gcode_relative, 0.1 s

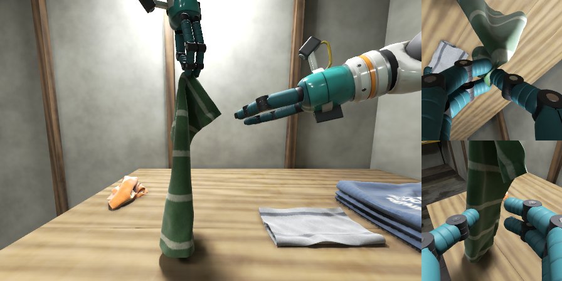R 480 -73 1129, 51 82 -26, 85 -53 0, 26, tips 0 -22 146, 12 21 147, -12 21 147. L 549 48 1236, 26 -10 -96, 82 54 17, 0, tips 0 7 143, 12 -8 145, -12 -7 145. Base. Head 0 6. Camera 200 0 1107, 99 0 -10, 0 -100 0

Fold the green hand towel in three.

T1 G91 G1 X1.9 Y-0.9 Z2.4 A-0.2 B0.0 C0.5 S26.4
